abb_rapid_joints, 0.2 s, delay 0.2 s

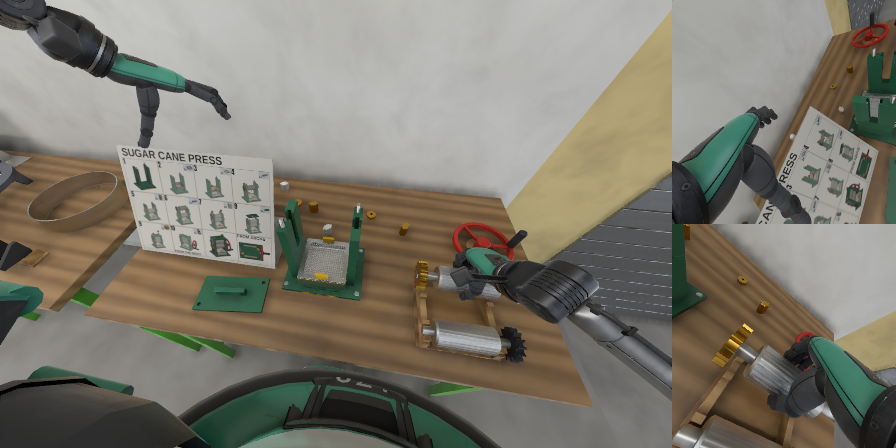R joints -8 59 -17 138 22 -70 50, 362 -224 101, 0 0 -100, 100 2 0, 48, tips 16 15 125, 20 78 125, 4 78 125, -13 78 121, -28 76 109. L joints 74 84 -54 101 104 -73 -19, 462 373 350, 0 0 -100, -81 59 0, 96, tips 15 32 111, 21 -125 111, 4 -126 112, -13 -126 109, -29 -120 89. Torso joints 341. Base. Head 10 48. Camera 95 13 574, 63 12 -77, 17 -98 -1
T_ROB_R: MoveAbsJ [-8.5,59.2,-16.5,137.9,22.0,-70.3,49.9], vmax, fine, tool0;
T_ROB_R: g_MoveTo 48.1;
T_ROB_R: Set_thumb [16.2,14.7,124.6];
T_ROB_R: Set_index [20.3,77.8,125.2];
T_ROB_R: Set_middle [3.6,77.6,125.4];
T_ROB_R: Set_ring [-12.8,78.1,121.3];
T_ROB_R: Set_little [-27.6,76.3,109.2];
T_ROB_L: MoveAbsJ [74.0,84.1,-54.1,101.0,103.8,-72.5,-19.2], vmax, fine, tool0;
T_ROB_L: g_MoveTo 96.0;
T_ROB_L: Set_thumb [14.9,32.0,110.8];
T_ROB_L: Set_index [21.5,-124.8,111.0];
T_ROB_L: Set_middle [4.0,-125.7,112.2];
T_ROB_L: Set_ring [-12.5,-125.8,109.3];
T_ROB_L: Set_little [-29.3,-120.2,89.2];
Set_torso [341.4];
Set_base [0.0,0.0,0.0];
Set_head [10.0,48.1];

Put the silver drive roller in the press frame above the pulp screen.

T_ROB_R: MoveAbsJ [4.5,55.2,-18.7,140.2,28.0,-82.4,47.7], vmax, fine, tool0;
T_ROB_R: g_MoveTo 33.1;
T_ROB_R: Set_thumb [15.9,45.6,116.7];
T_ROB_R: Set_index [20.5,62.8,122.7];
T_ROB_R: Set_middle [4.1,67.6,123.0];
T_ROB_R: Set_ring [-12.5,74.5,120.8];
T_ROB_R: Set_little [-27.4,74.9,109.2];
T_ROB_L: MoveAbsJ [73.9,84.2,-54.2,101.0,104.0,-72.4,-19.4], vmax, fine, tool0;
T_ROB_L: Set_thumb [15.0,32.1,110.7];
T_ROB_L: Set_middle [4.1,-126.2,112.3];
T_ROB_L: Set_ring [-12.5,-125.3,109.9];
T_ROB_L: Set_little [-29.7,-121.0,87.5];
Set_base [0.1,-0.1,0.0];
